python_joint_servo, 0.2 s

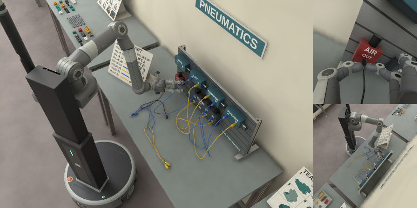R joints 9 79 -29 115 41 -92 123, 555 -419 109, 74 -62 -25, -49 -76 43, 6, tips 0 -18 158, 30 94 176, 0 12 160, -30 94 176. Torso joints 954. Base. Camera -718 -961 1515, 57 31 -76, 46 -89 -2
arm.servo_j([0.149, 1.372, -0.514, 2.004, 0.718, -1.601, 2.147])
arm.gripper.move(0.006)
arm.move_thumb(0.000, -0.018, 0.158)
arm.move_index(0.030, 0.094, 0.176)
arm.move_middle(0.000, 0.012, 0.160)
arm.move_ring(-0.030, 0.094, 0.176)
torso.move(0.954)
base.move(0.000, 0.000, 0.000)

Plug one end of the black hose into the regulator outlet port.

arm.servo_j([0.152, 1.373, -0.513, 1.996, 0.722, -1.603, 2.146])
arm.gripper.move(0.000)
arm.move_thumb(0.000, -0.019, 0.158)
arm.move_index(0.030, 0.095, 0.176)
arm.move_ring(-0.030, 0.095, 0.176)
